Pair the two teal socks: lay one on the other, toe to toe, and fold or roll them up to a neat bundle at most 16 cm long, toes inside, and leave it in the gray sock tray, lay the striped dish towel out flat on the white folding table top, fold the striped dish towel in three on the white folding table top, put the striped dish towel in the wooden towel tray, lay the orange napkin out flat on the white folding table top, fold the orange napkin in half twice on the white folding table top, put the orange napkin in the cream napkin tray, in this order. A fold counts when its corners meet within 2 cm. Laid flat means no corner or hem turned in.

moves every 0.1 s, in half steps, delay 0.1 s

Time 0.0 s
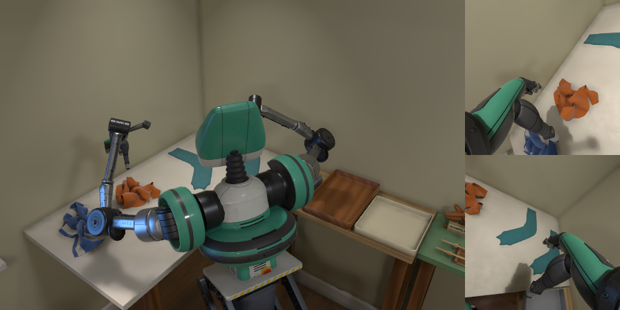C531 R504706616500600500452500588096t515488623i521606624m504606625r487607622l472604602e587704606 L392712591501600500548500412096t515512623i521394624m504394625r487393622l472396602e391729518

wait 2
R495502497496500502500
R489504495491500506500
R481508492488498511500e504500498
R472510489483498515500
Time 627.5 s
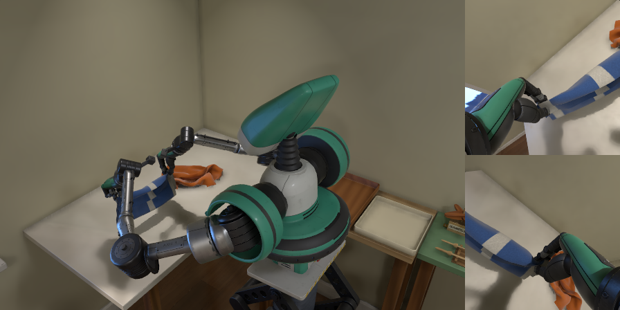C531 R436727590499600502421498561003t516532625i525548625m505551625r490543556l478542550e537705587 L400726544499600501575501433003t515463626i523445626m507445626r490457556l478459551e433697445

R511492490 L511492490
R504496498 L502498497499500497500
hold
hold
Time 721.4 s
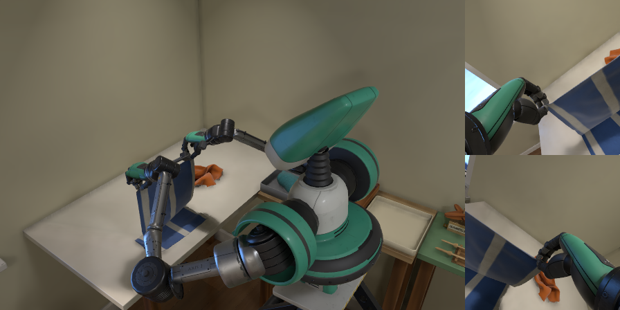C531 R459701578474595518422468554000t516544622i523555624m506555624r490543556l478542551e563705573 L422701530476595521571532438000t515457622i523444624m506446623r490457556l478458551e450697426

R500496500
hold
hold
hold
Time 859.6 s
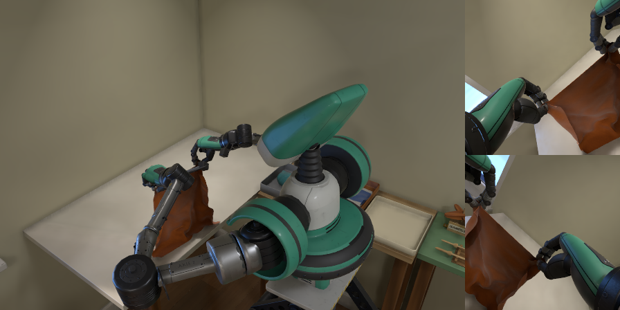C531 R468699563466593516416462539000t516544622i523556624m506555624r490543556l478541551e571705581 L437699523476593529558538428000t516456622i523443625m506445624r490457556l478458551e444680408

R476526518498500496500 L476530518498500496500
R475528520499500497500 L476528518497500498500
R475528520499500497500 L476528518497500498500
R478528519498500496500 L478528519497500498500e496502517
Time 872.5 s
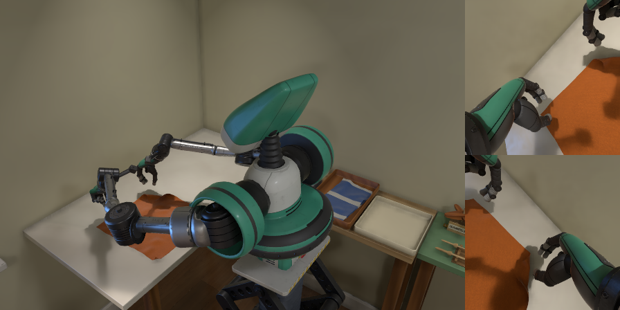C531 R411749607505600498410506543031t515524624i523570625m506570625r490540566l478539559e515703585 L379749566504600496563494423032t515477624i523430626m506430625r490460566l479461559e423691471

hold
hold
hold
R501500498 L503500499
R505500496 L505500496 B503500500
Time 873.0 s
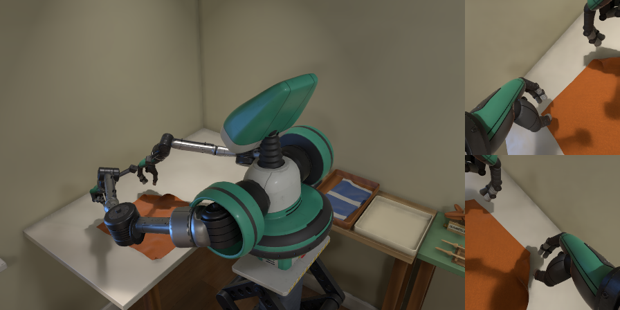C531 R411749607505600497410506543031t515524624i523570625m506570625r490540566l478539559e515704585 L379749566504600496563494423032t515477624i523430626m506430625r490460566l479461559e423691470

R510500492 L510500492 B506500500
R511500490 L511500490 B508500500
R515502488 L515502488 B510500500
R520500484 L520500484 B512500500
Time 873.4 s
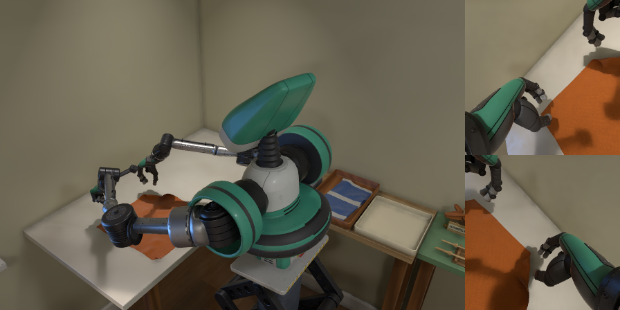C531 R411749607505600498410506543031t515524624i523570625m506570625r490540566l478539559e515705587 L380749566504600496563494423032t515477624i523430626m506430625r490460566l479461559e421691469

R523500484 L523500484 B514500500
R523498484 L523500484 B515500500
R523500484 L523500484 B515500500
R521500483 L522500481 B514500500
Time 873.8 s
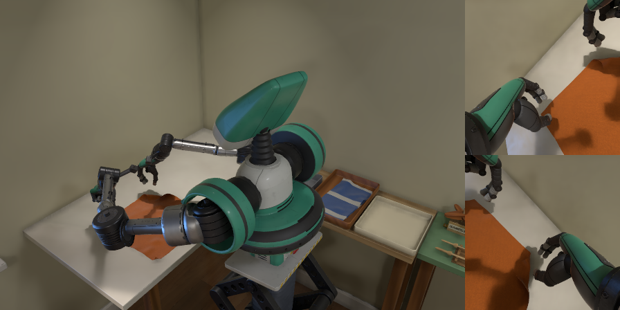C531 R411749607505600498410506543031t515524624i523570625m506570625r490540566l478539559e516708593 L380749566504600496563495423032t515477624i523430626m506430625r490460566l479461559e415691467

R521500483 L522498481 B513500500
R520498484 L521498485 B512500500
R518498488 L516498486 B511500500
R514500490 L513500492 B508500500
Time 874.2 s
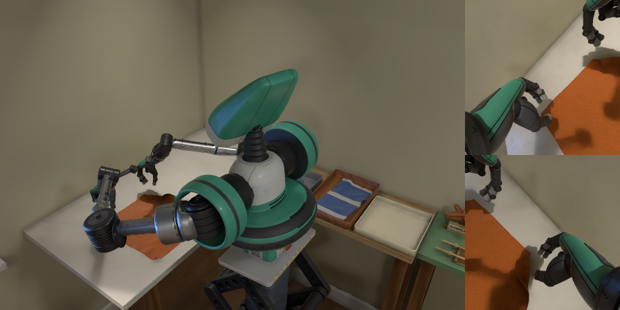C531 R411749607505600498410506543031t515524624i523570625m506570625r490540566l478539559e516710598 L380749566504600496563495423032t515477624i523430626m506430625r490460566l479461559e410692465

R509500494 L507500493 B505500500
hold
L504496498
hold
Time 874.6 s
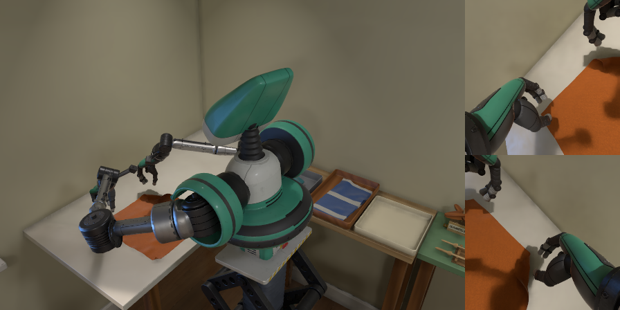C531 R411749607505600497410506543031t515524624i523570625m506570625r490540566l478539559e516711600 L379749566504600496563494423032t515477624i523430626m506430625r490460566l479461559e407692465

hold
hold
R497500493502508504500t500495500i500505500m500505500 L498500489500498500500t500505500i500495500m500495500
R496498483506516506500t500489500i500511500m500510500 L495498475
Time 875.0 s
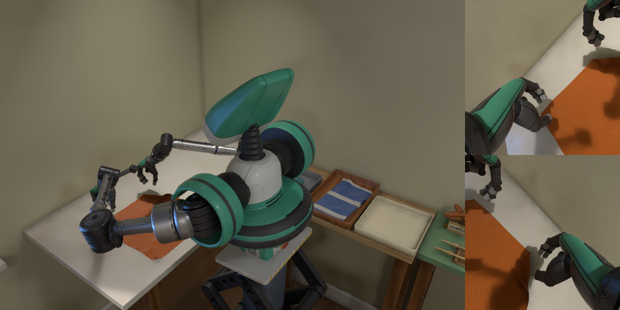C531 R411749607505600497410506543031t515524624i523570625m506570625r490540566l478539559e516711600 L380749566504600496563494423032t515477624i523430626m506430625r490460566l479461559e407692465

R495498475506524509500t500485500i500515500m500515500 L492496464502496501500
R491498473510532511500t500483500i500516500m500516500 L491496456502494501500
R487502475511534512500 L491498451502492501500
R486504477510534511500 L492498450502492501500
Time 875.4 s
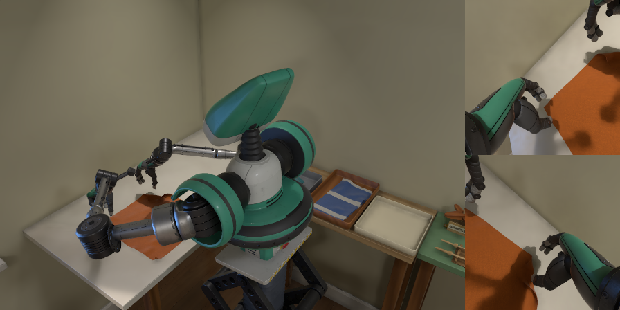C531 R410749603499600502419498558061t515509624i523585625m506585626r490540566l478539559e515714597 L378749559504600497566495425041t515481624i523425626m506425625r490460566l479461559e407692458

R488504482510534511500 L494500451500494500500
R487502487511534512500 L495500449500494500500
R486506489511532509500 L498500448502490501500
R485508490513532506500 L498498448501490503500
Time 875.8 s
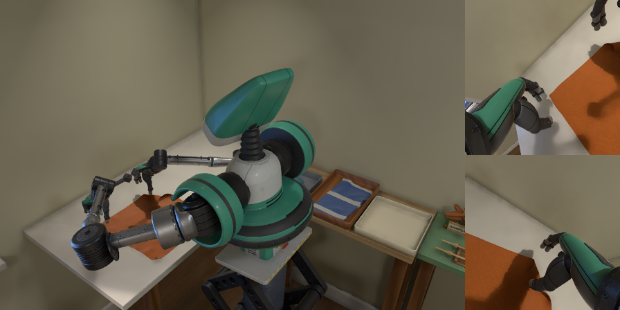C531 R407750600491599511437486576073t515503624i523590625m506591625r490540566l478539559e511717592 L377749548503600498570496428041t515481624i523425626m506425625r490460566l479461559e408691448

R484512495513532506500 L499500447501490503500
R485516497513532506500 L500500445502490501500
R486516500513530506500 L500500448502490501500
R484514502511526505500 L502500453502492501500
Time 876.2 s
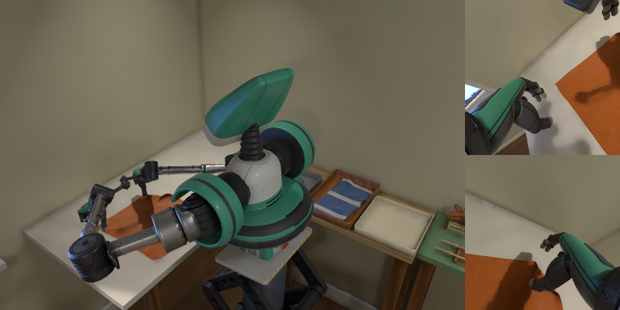C531 R403753599491597523460475588073t515502624i523590625m506591625r490540566l478539559e501717582 L376748535501600500576499435041t515481624i523425626m506425625r490460566l479461559e410690434

R488512504507520504500 L502500463500494500500e508486469
R492510505505514503500 L502500475500494500500
R496506502503508502500 L501500487
L500500496
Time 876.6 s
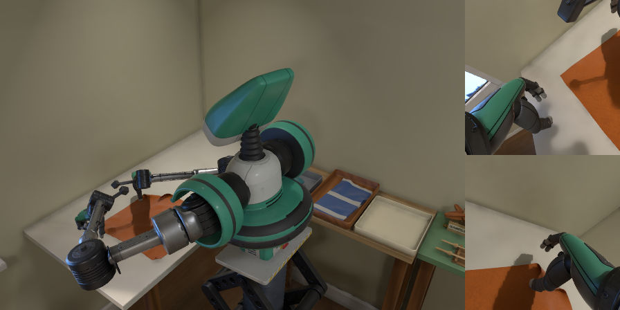C531 R401755600491595529473470591073t515502624i523590625m506591625r490540566l478539559e497716578 L377748528500600501579500438041t515481624i523425626m506425625r490460566l479461559e412688430

hold
hold
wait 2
R501504503
R501508506503502499500
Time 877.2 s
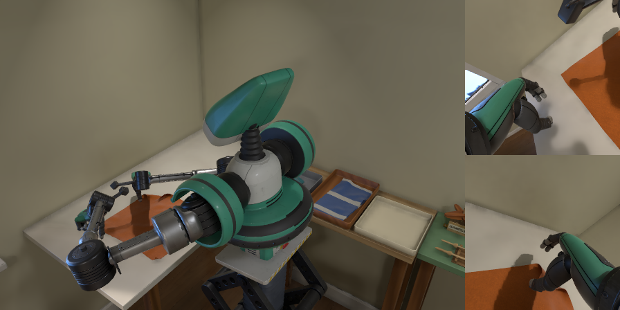C531 R400756600491595529474469592073t515502624i523590625m506591625r490540566l478539559e496716577 L377749528500600501579500439041t515481624i523425626m506425625r490460566l479461559e412688429

R503514509504506500500
R504516512504506500500
R505516515504506500500
R505514515504506500500
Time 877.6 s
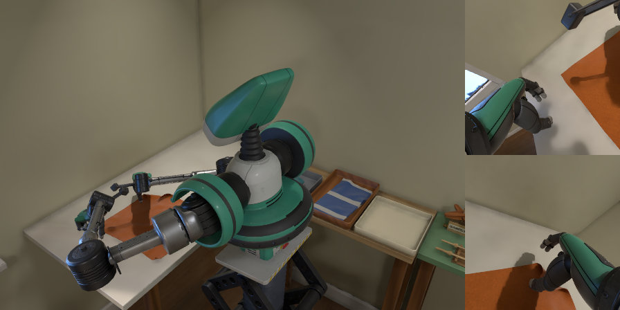C531 R401759602492594532477467592073t515502624i523590625m506591625r490540566l478539559e496716576 L377749528500600501579500439041t515481624i523425626m506425625r490460566l479461559e412688429

R505512515504506500500
R506510513503506502500
R507506514503506502500
R507504514
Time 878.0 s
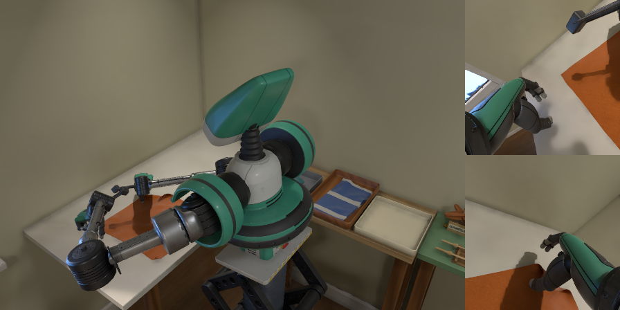C531 R402761605493593535481464591073t515502624i523590625m506591625r490540566l478539559e495717575 L377749528500600501579500439041t515481624i523425626m506425625r490460566l479461559e412688429

R509502515503502499500e502496511
R511502517
R510500518
R511502517
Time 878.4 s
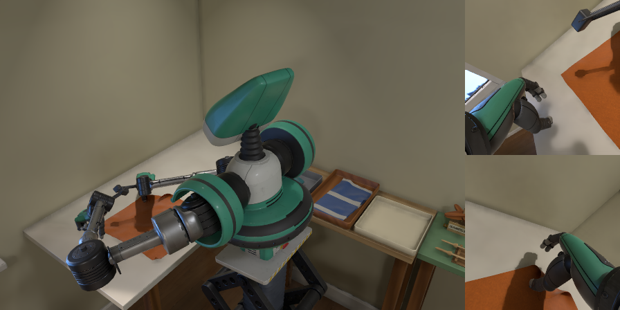C531 R404762609494593537483462591073t515502624i523590625m506591625r490540566l478539559e496716577 L377749528500600501579500439041t515481624i523425626m506425625r490460566l479461559e412688429

R510500514
R510500514
R510500511
R506500509
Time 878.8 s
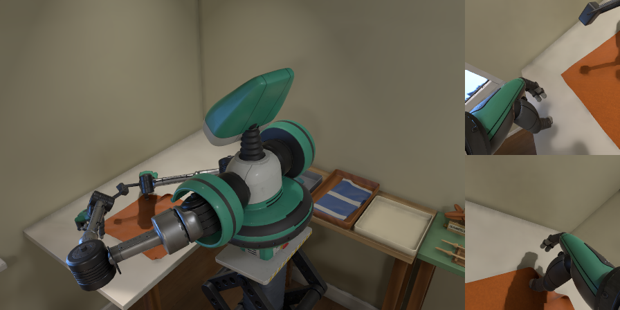C531 R406762612494593537483463591073t515502624i523590625m506591625r490540566l478539559e499717579 L377749528500600501579500439041t515481624i523425626m506425625r490460566l479461559e412688429

R504500505
hold
hold
hold
R503498502
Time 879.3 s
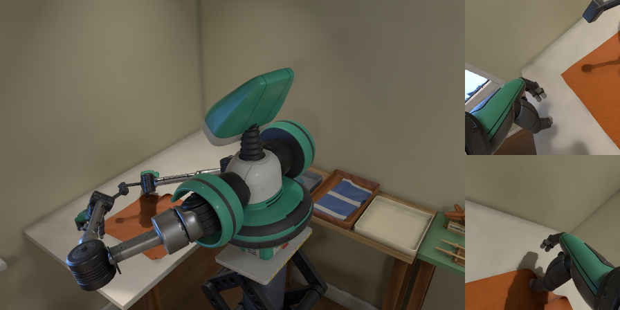C531 R407762613494593537483463591073t515502624i523590625m506591625r490540566l478539559e500717580 L377749528500600501579500439041t515481624i523425626m506425625r490460566l479461559e412688429

R507498504502502501500
R509498508
R511496509503500502500
R512496510504500500500
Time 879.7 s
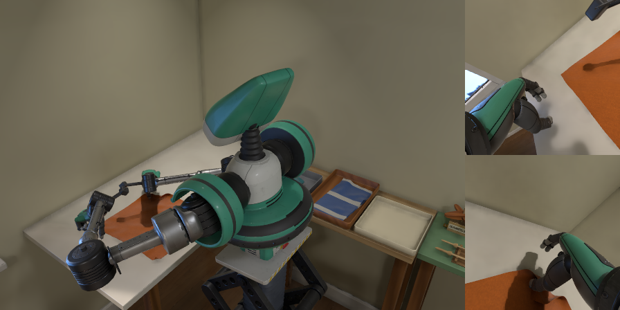C531 R409762615493592538484461591073t515502624i523590625m506591625r490540566l478539559e501718582 L377749528500600501579500439041t515481624i523425626m506425625r490460566l479461559e412688429

R513496513
R511496512
R508496513
R507496512
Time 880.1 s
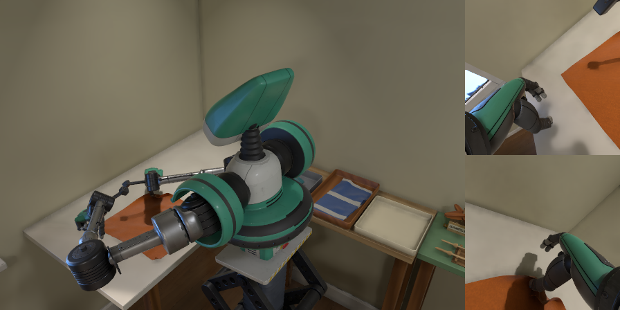C531 R411761617493592539484460590073t515502624i523590625m506591625r490540566l478539559e503718583 L377749528500600501579500439041t515481624i523425626m506425625r490460566l479461559e412688429

R505494510
R505496510
hold
R502498504
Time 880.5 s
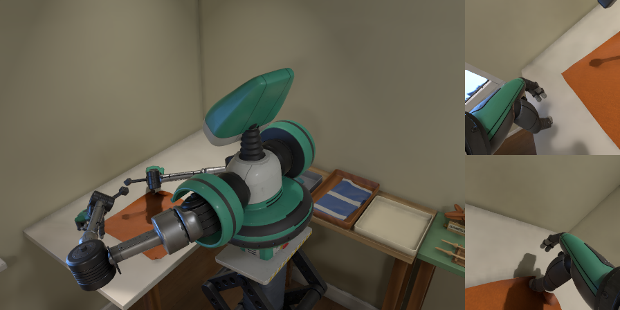C531 R412760620493592539484460590073t515502624i523590625m506591625r490540566l478539559e505718585 L377749528500600501579500439041t515481624i523425626m506425625r490460566l479461559e412688429

hold
hold
hold
hold
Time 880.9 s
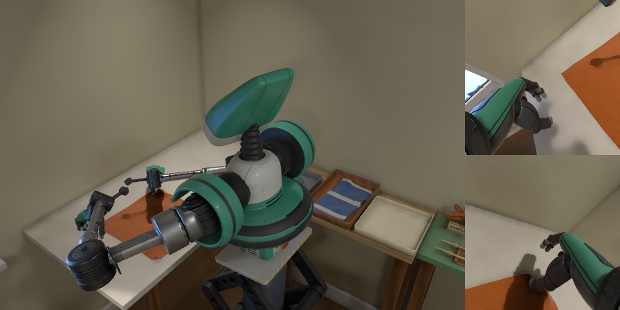C531 R412760620493592539484460590073t515502624i523590625m506591625r490540566l478539559e505718585 L377749528500600501579500439041t515481624i523425626m506425625r490460566l479461559e412688429

hold
R498500503
R496500509
R496498517502500501500
R499500521
R498500522
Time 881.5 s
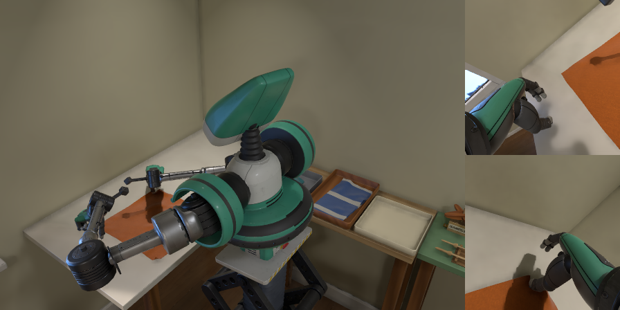C531 R411760622493592540484460590073t515502624i523590625m506591625r490540566l478539559e504718585 L377749528500600501579500439041t515481624i523425626m506425625r490460566l479461559e412688429

R496498521
R496498521
R496498521
R498500522
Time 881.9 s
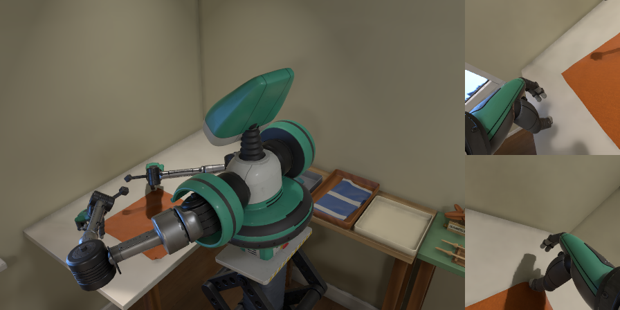C531 R410760626493591540484459590073t515502624i523590625m506591625r490540566l478539559e503717585 L377749528500600501579500439041t515481624i523425626m506425625r490460566l479461559e412688429

R498498522
R500498522
R500496522
R500494519
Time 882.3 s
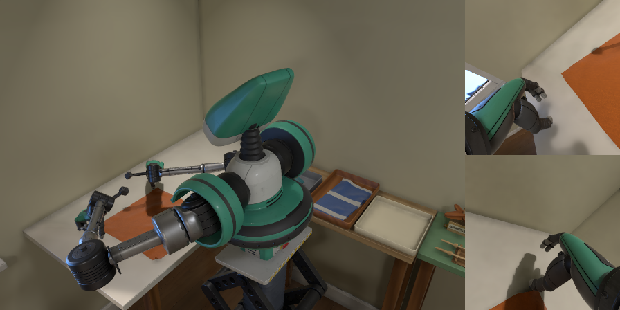C531 R410760631493591540484459590073t515502624i523590625m506591625r490540566l478539559e503715586 L377749528500600501579500439041t515481624i523425626m506425625r490460566l479461559e412688429

R502490516
R503488514
R502486511
R500486507
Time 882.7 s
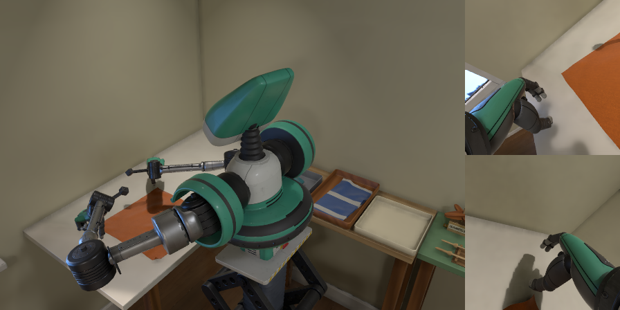C531 R410758635493591540484459590073t515502624i523590625m506591625r490540566l478539559e503714587 L377749528500600501579500439041t515481624i523425626m506425625r490460566l479461559e412688429

R501488506
hold
hold
hold
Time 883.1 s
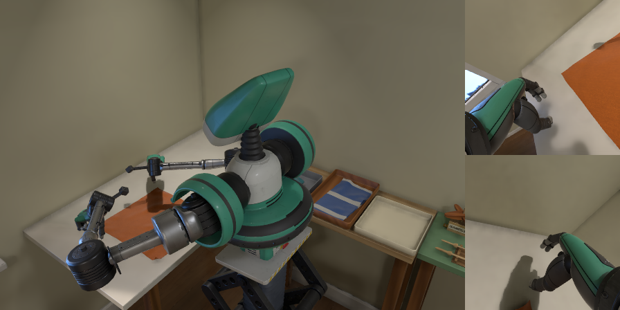C531 R410756636493591540484459590073t515502624i523590625m506591625r490540566l478539559e503714588 L377749528500600501579500439041t515481624i523425626m506425625r490460566l479461559e412688429

R508494495498494499500t500506500i500495500m500495500e516498515
R515488491494488498500t500511500m500490500
R525484487489480495500t500506500i500495500m500495500
R531480485487474494500t500505500i500495500m500495500
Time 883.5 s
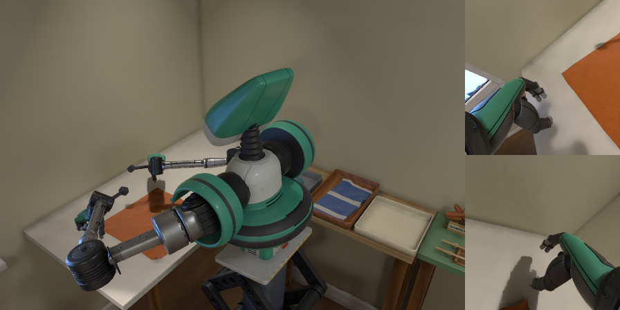C531 R412755635492592538480461590064t515507624i523587625m506586626r490540566l478539559e507714591 L377749528500600501579500439041t515481624i523425626m506425625r490460566l479461559e412687429

R533476483486472496500t500499500i500499500m500499500
R533478483484474495500t500505500i500498500m500497499r500500499
R530478484487476494500t500501500i500498500m500498500r499500500
R527480484489478495500t500504500i500497500m500498500r500500499
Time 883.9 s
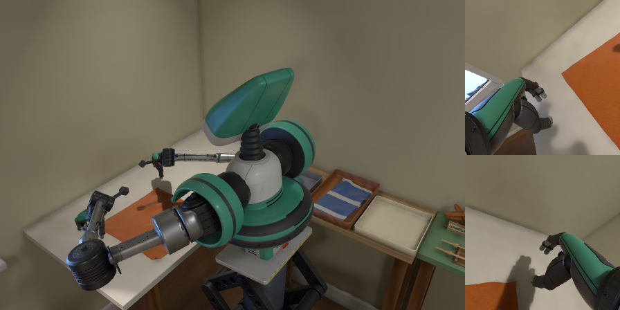C531 R418751631489596527461471588056t515511624i523583625m506582625r490540566l478539559e520715599 L377749528500600501579500439041t515481624i523425626m506425625r490460566l479461559e412688429

R520484487491482496500t501510499i500494500m500494499r500500498l500500498
R515488491492486497500t500501500i500499500m501500500r500500501l500500501
Rt500498500m500501500r500500501
hold
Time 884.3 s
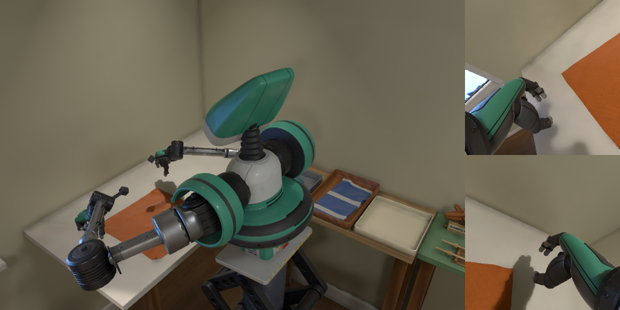C531 R423747628489598519449478583044t516519624i523579625m506577625r490540565l478539558e527714602 L377749528500600501579500439041t515481624i523425626m506425625r490460566l479461559e412687429

hold
hold
Rt500499500 B499500500
B492500500
B479501500
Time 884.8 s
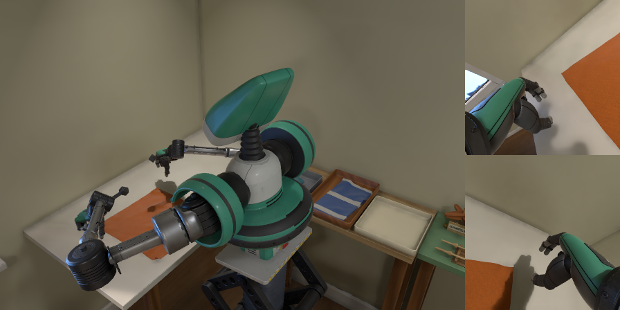C531 R423748628489598518448479583051t515514624i523580625m506580625r490540566l478539560e528714602 L377749528501600500579500439041t515481624i523425626m506425625r490460566l479461559e413687428

B465501500
B454501500
B446501500
B442502500
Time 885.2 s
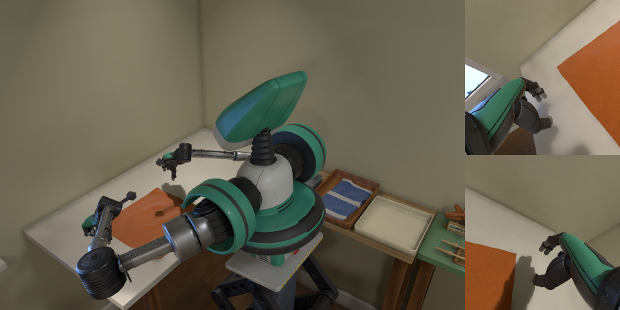C531 R433748620489598518448479583052t515513624i523580625m506580625r490540566l478539560e538714594 L387749519501600500579500439041t515481624i523425626m506425625r490460566l479461559e423687420

B443502499
B448501499
B457501500
B470501500
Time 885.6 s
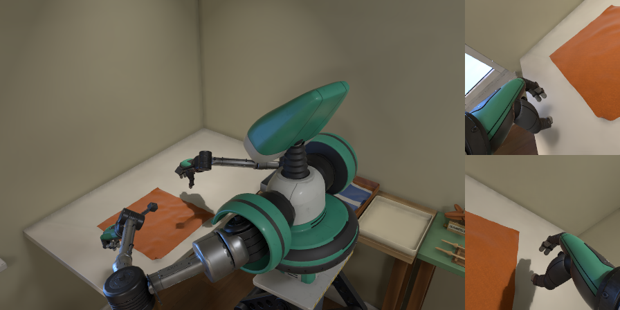C531 R455747602489598518448478583052t515513624i523580625m506580625r490540566l478539560e560714576 L408748502500600501579500439041t515481624i523425626m506425625r490460566l479461559e444687402

B485501500
hold
hold
hold
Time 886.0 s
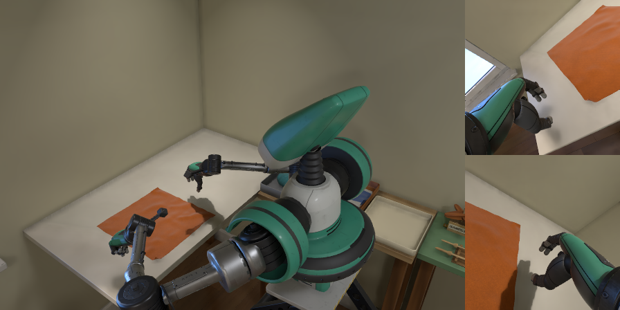C531 R459747598489598518448478583052t515513624i523580625m506580625r490540566l478539560e563714573 L413748498500600501579500439041t515481624i523425626m506425625r490460566l479461559e447687400

hold
hold
hold
hold
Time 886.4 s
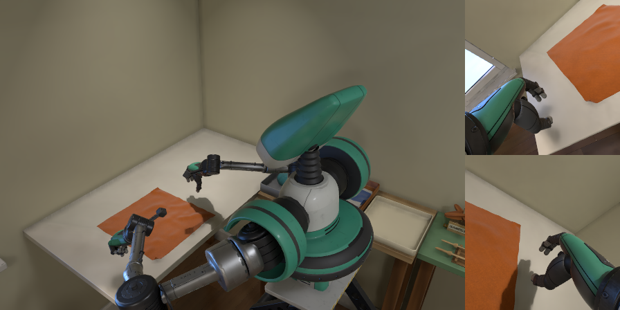C531 R459747599489598518448478583052t515513624i523580625m506580625r490540566l478539560e563714573 L413748498500600501579500439041t515481624i523425626m506425625r490460566l479461559e447687400

R500502496498498499500t500501500i500499500m500499500 L507504512498502499500
R505502489497494498500t500505500i500495500m500495500 L517504521498506499500
R510504480495492497500 L524506530498508499500
R514506475493490496500t500503500i500499500m500499500 L529510536498510496500
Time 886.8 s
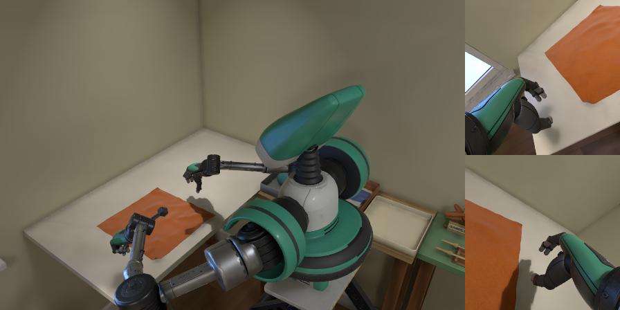C531 R459748598489598517446480582049t515514624i523579625m506579625r490540566l478539560e564714573 L414749501501600500578499437041t515481624i523425626m506425625r490460566l479461559e447688402

R513508473492488495500t500508499i500497499m500497499r500500498l501500498 L531512537498510496500
R513508473492488495500t500501500i500499500m500499500r500501500l501500500 L531512537497510498500
R515508469493488493500t500506500i500496500m500496500r500500499l500500499 L531514532497510498500
R519508467493488493500t500497501i500500501m500501501r500500501l500500501 L532514528498510499500
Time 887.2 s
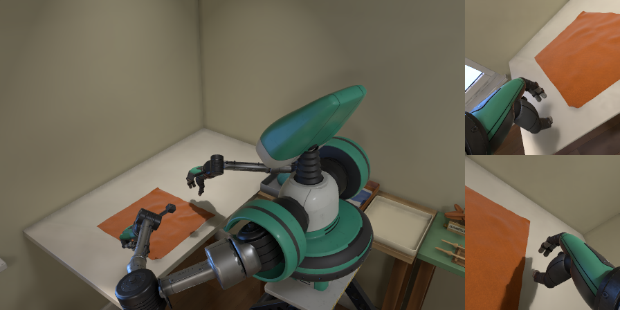C531 R462749592492599511439486578038t515521624i523575625m506574625r490540565l479539559e567714574 L420752508503600498573496431041t515481624i523425626m506425625r490460566l479461559e445691408

R519510463494486494500 L535516527
R522510459494486494500 L535516527
R524510459493486493500 L536520526e497510527
R524510459493484493500 L534522525
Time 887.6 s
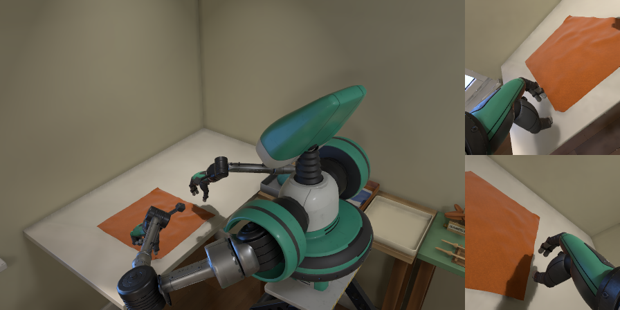C531 R467752584496600506431493572041t515519625i523575626m506575625r490540566l479539560e571715574 L428755515503600497570495428041t515481624i523425626m506425625r490460566l479461559e445694414

R524514459493484493500 L527524520
R525516461493484493500e521494504 L522524514
R523518468494486494500 L513526506
R521520478495488497500 L506524499
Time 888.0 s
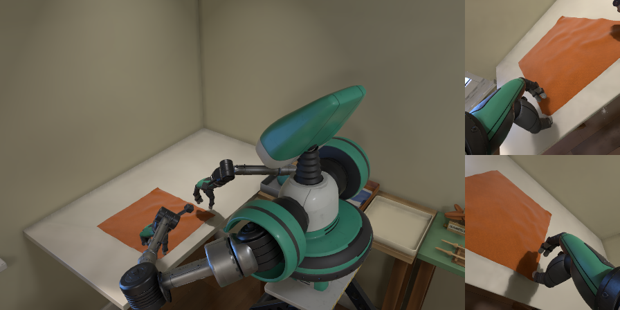C531 R473755574501600500422501563042t515519625i523575626m506575626r490540566l479539560e576715575 L434761519504600497570495428041t515481624i523425626m506425625r490460566l479461559e445697419

R517522485495490497500 L503522495
R513516492497492498500 L500516496
L499508497
R503502499 L499502497
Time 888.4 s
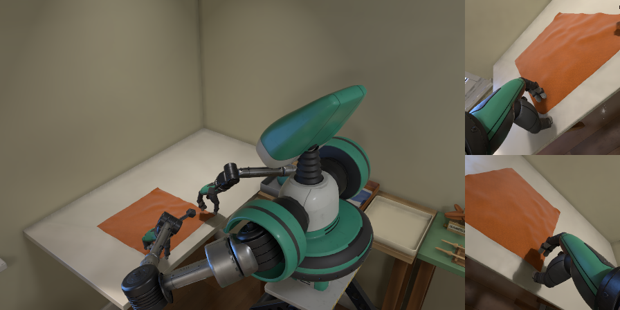C531 R476759571503600498418504558042t515519625i523575626m506575626r490540566l479539560e579715575 L435765519503600497570495428041t515481624i523425626m506425625r490460566l479461559e445699419

hold
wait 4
L502500501
hold
hold
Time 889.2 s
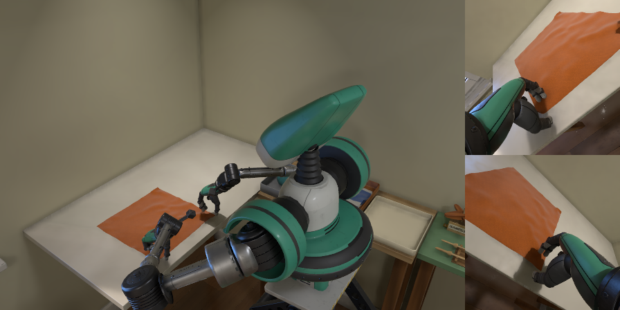C531 R476759571503600498418504557042t515519625i523575626m506575626r490540566l479539560e579715575 L435765518503600497570495428041t515481624i523425626m506425625r490460566l479461559e446699419

hold
L502498497
L503498492
L503500488499500497500
L503500488
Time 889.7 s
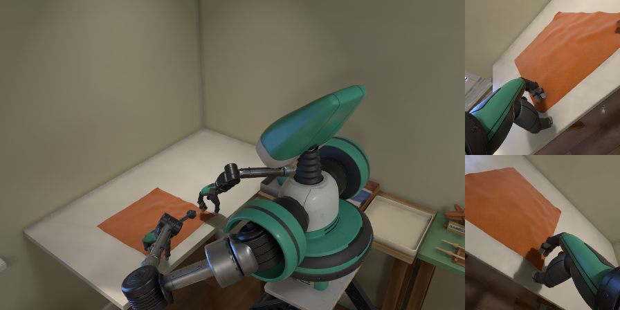C531 R476759571503600498418504557042t515519625i523575626m506575626r490540566l479539560e579715575 L435765518503600497570495428041t515481624i523425626m506425625r490460566l479461559e446699418

L504500486
L503500485
L503500485
L503500485
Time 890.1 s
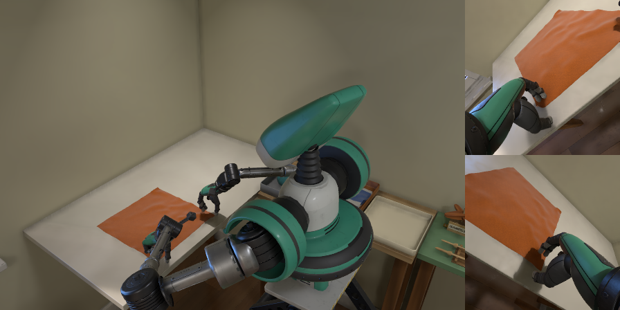C531 R476759571503600498418504557042t515519625i523575626m506575626r490540566l479539560e579715575 L436766515505600496570494428041t515481624i523425626m506425625r490460566l479461559e446698415

L501500487
L501500487
L504500486
L504500486
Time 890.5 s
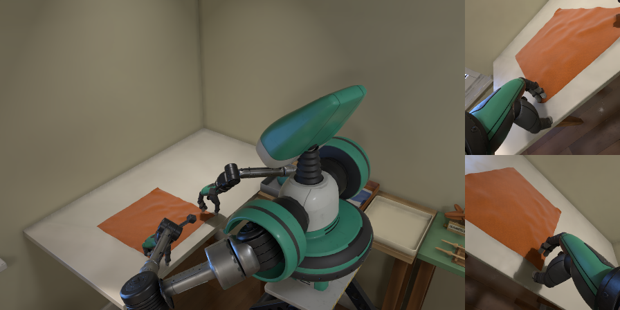C531 R476759571503600498418504557042t515519625i523575626m506575626r490540566l479539560e579715575 L436766512505600497570494428041t515481624i523425626m506425625r490460566l479461559e446698412

L501500487
L500502488
L501502491
L502500494
